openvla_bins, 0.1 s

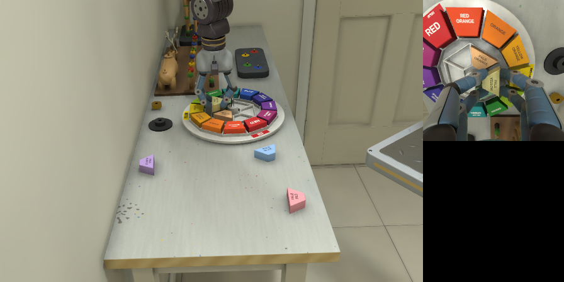R 12 -108 1095, 4 84 54, -100 5 0, 18, tips 19 -17 146, 18 17 146, -18 16 146, -18 -17 146. Base. Camera 550, -5 -84 -54

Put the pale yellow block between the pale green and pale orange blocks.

128 130 128 128 128 128 6 128 128 128 128 128 128 128 128 128 128 128 128 128 128 128
